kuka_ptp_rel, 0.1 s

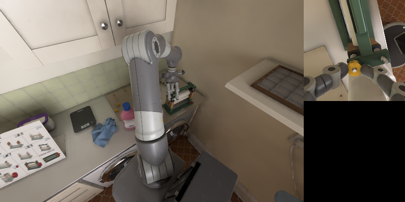R joints 33 35 -38 96 3 70 120, 331 -490 221, -4 3 -100, -80 59 5, 19, tips 0 -22 174, 30 95 176, 0 20 177, -30 101 174. Torso joints 905. Base. Head -49 49. Camera -9 98 860, 43 -49 -76, -75 -66 0

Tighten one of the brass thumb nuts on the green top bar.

PTP_REL {A1 -0.06, A2 0.00, A3 -0.01, A4 0.00, A5 -0.01, A6 -0.01, A7 0.06}
GRIP(3.8)
